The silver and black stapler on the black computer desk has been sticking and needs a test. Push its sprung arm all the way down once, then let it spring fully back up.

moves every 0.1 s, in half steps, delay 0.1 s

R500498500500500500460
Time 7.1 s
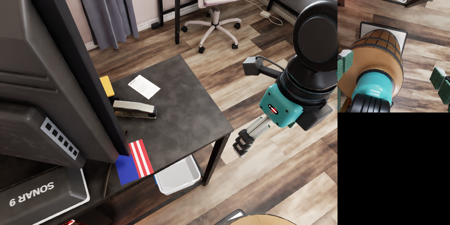C557 R549601303500600500587500549116

R488500508500500500460
R468506521500500500460
R445510537
R427514550499500503460
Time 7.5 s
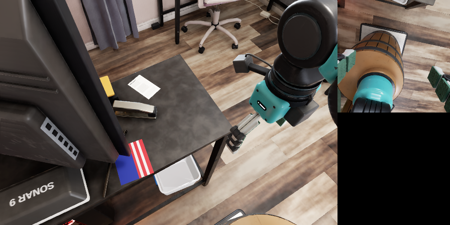C557 R542603307501600500587499549100

R417516558497500504460
R414518559499500503460
R414518559500500504460
R415520559500500504460
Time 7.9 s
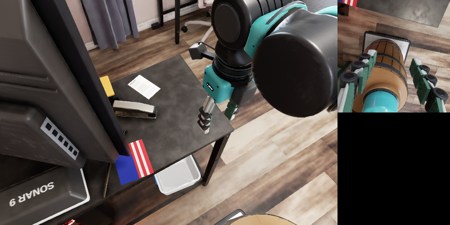C557 R523607320499600499587501549042

R416522560500500504460
R415522559499500503473
R417524558499500503500
R417526558
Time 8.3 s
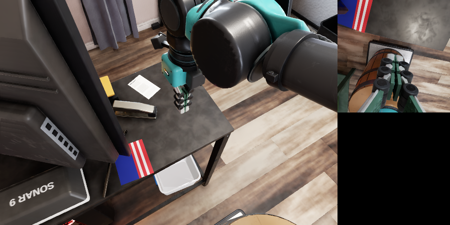C557 R504613333498600498587503549000

R418526559500500504500
R417528558
R419532557
R421534556500500504500
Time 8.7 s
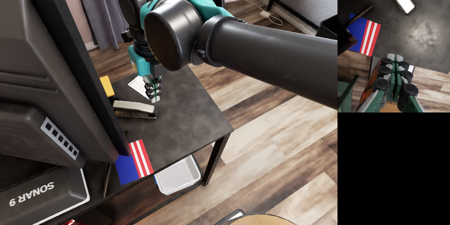C557 R486620346497600498587504549000

R421536556
R422540555
R424544554499500503500
R428548552
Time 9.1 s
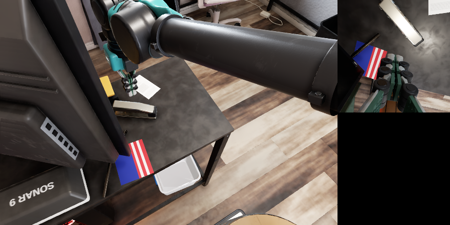C557 R468629358495600497587506549000

R434548547
R445544537
R460536527
R471526519
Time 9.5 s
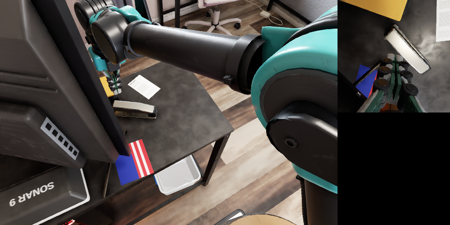C557 R455640367495600496587506549000

R485514510
R495504503501500502500
hold
hold
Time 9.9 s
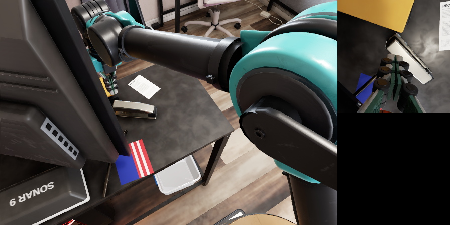C557 R453642368494600497587507549000

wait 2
R504494498
hold
R501494497
R501496497
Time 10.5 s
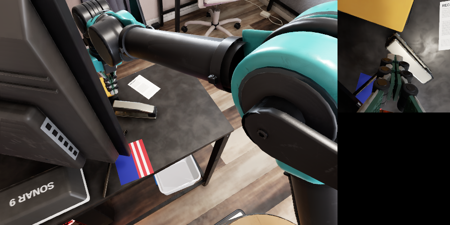C557 R453642368494600497587507549000

hold
hold
R502530499
R502560499
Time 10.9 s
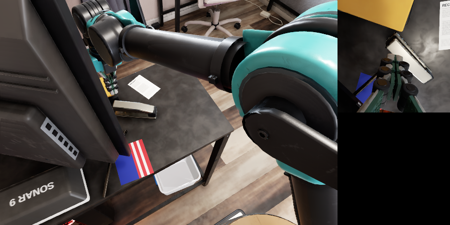C557 R454644368494600497587507549000

R502562499
R501552497
R501542497
R502534499
